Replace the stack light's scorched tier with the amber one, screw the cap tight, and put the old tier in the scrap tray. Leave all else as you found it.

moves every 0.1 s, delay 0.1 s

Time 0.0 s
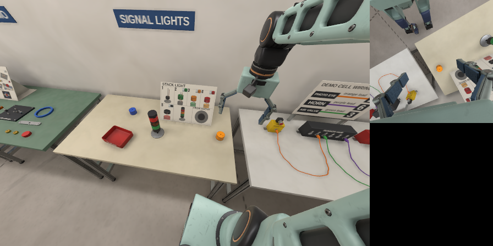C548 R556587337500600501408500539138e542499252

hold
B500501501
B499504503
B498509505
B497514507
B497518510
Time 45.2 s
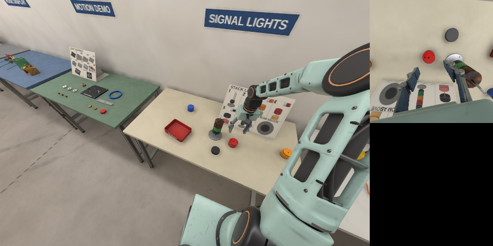C548 R584647370500600502401500512076e579526300

R470452523e485493501
R462465529
R458483533499500500500
R461501530
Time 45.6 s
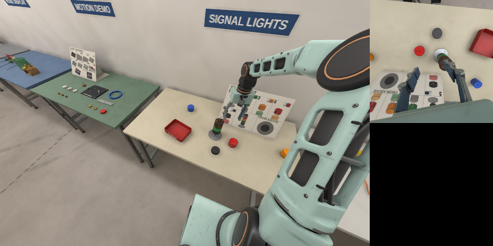C548 R570628380500600501401500512076e572521299

R472513522
R485522511
R494531504
R499537501
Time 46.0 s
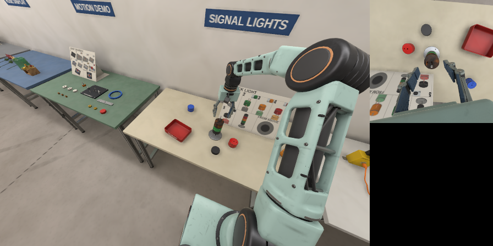C548 R560635388500600500401500512076e567528308

R500541500
R500536500
R500526500
R501515499
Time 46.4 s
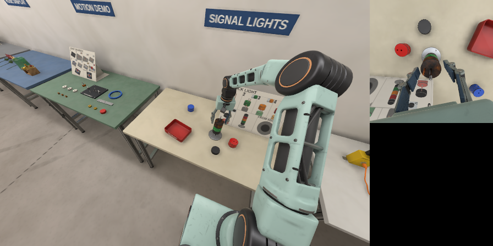C548 R560651388500600500401500512076e568534314

hold
hold
hold
hold
hold
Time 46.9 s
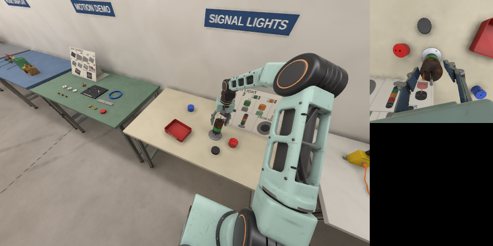C548 R560653388500600501401500512076e568536315

R499500500500500500460
R499500500500500500460
R500500500500500500460
R500500500500500500460
R500500500500500500460
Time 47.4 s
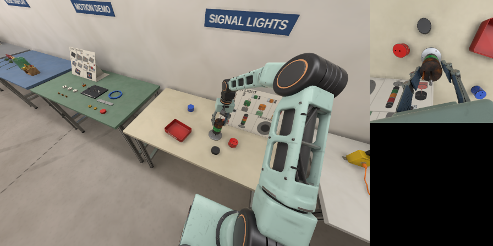C548 R560653388500600501401500512057e568536315

R500500501500500500490
R500495500500500500490
R500485500500500500490
R500472500e502489490
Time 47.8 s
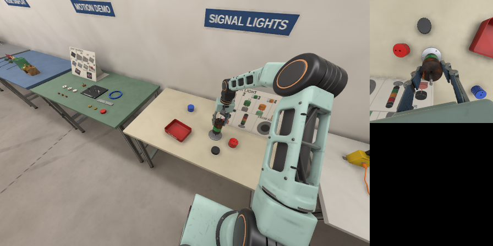C548 R560653388500600501401500512057e568535314

R500462501
R500458501
R500457500
R498463499
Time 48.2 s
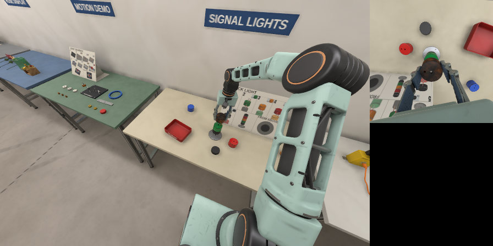C548 R560638388500600501401500512057e568529310

R494474496
R483485489
R468493478499498500500
R458504471500497500500
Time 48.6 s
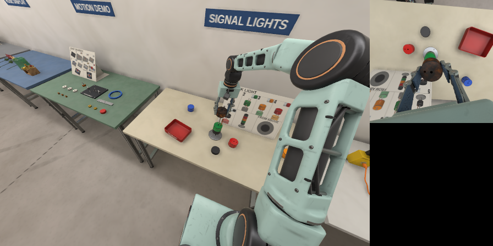C548 R556626386500600501401500512057e565523304

R454519469500496500500
R457534471499495500500
R465545476499495500500e492506511
R473553481500495501500
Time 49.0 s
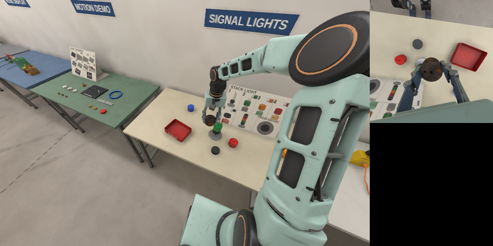C548 R538634374501600501400501506057e558519301

R480557486500495501500
R485560490500495501500
R490562493500495500500
R495558495
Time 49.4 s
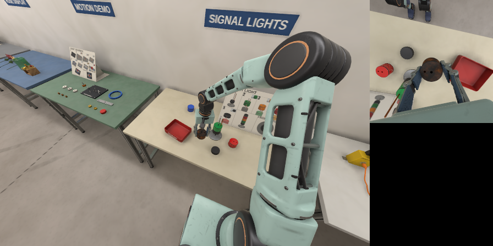C548 R528658367500600500400500498057e555527311

R498549498501498500500
R500537500
R500523500
R500511500
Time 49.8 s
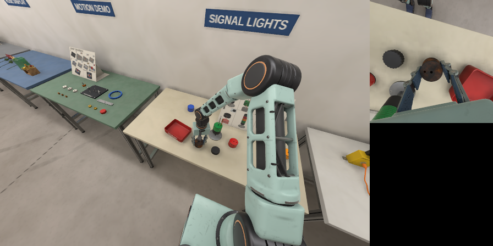C548 R527680366500600500400500494057e551539321

hold
hold
R501502500500500500521
hold
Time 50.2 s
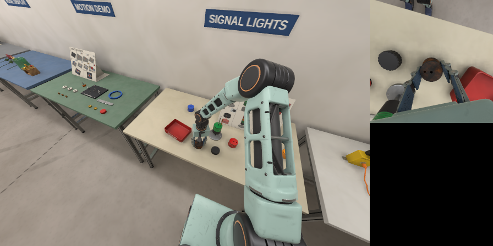C548 R526682366500600501400500494057e550541322

hold
hold
hold
hold
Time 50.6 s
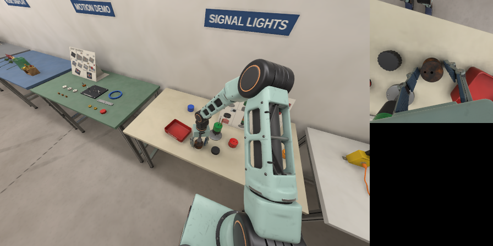C548 R527683366500600501400500494078e551541323

R500498500
R500490500
R501480500
R505471499
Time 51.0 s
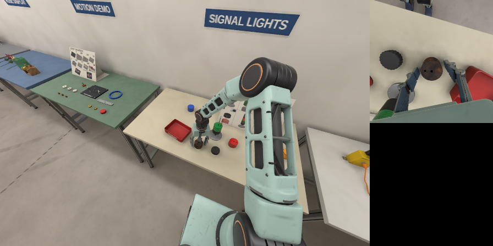C548 R527680366500600501400500494078e551540322

R512467498500501500500e516480482
R529469497500504500500
R547474495499507500500
R556482493499510501500
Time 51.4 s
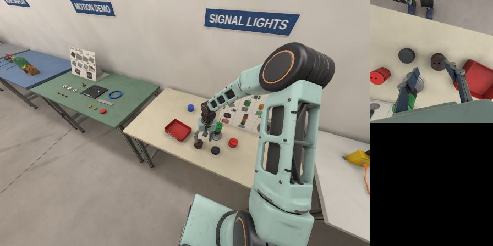C548 R533668365501600501400501497078e557530314

R560488492499512501500
R562492492500513500500
R563494492500514499500
R562497492499514500500
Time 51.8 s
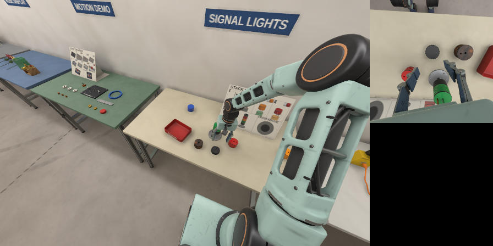C548 R559662362500600501401500514078e569525305

R563498493499514500500
R563499493500514500500
R562500492500514499500e527506488
R563501492500514499500
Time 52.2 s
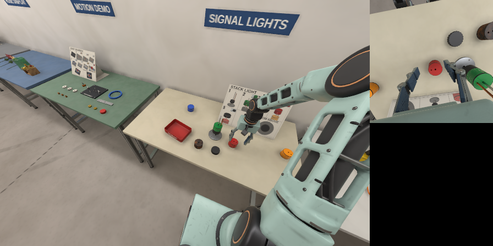C548 R589660357499600501407499537078e581526299

R563502493500513499500
R562503493500513500500
R562503492500514500500
R563503492500514499500
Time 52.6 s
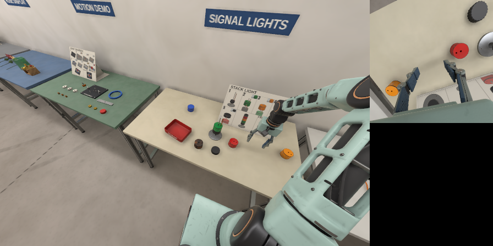C548 R617661354499600500417499555078e593531294

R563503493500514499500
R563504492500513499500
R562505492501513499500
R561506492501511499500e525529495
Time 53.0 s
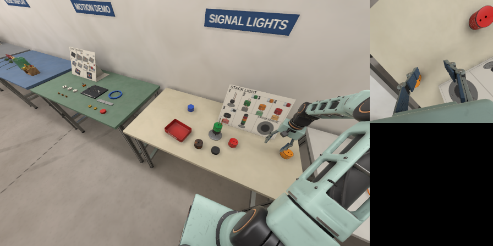C548 R640662350499600500428500569078e603539292

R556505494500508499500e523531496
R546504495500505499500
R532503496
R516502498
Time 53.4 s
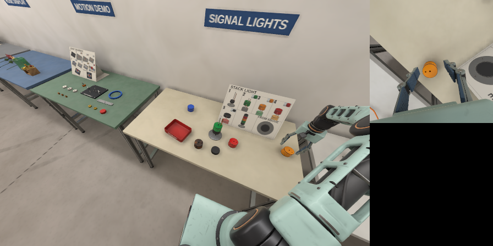C548 R666665346499600500438499578078e612552290

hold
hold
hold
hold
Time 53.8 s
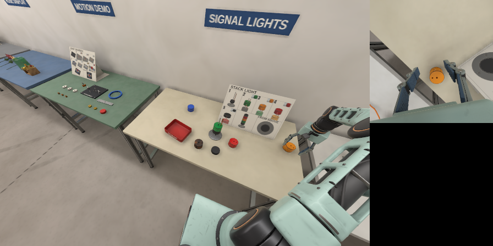C548 R669665346500600500438500578078e614555290

R510500509501500499500
R520500518502500497500
R523501522503500496500
R521501521503500496500
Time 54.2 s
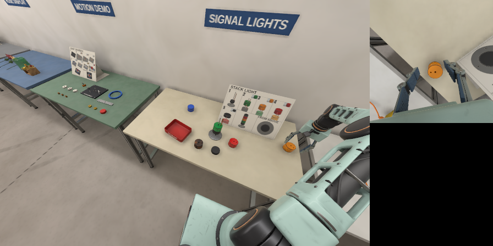C548 R674665351503600502438500578078e614559292

R514500513
R505501504501500499500
hold
hold
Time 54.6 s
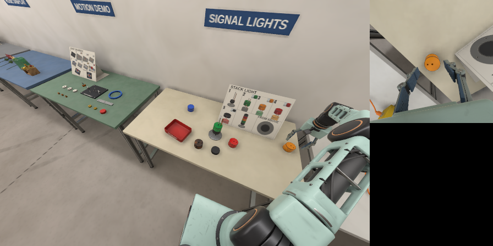C548 R679665355505600505438500578078e615566295

R500500501
hold
hold
hold
R501510501
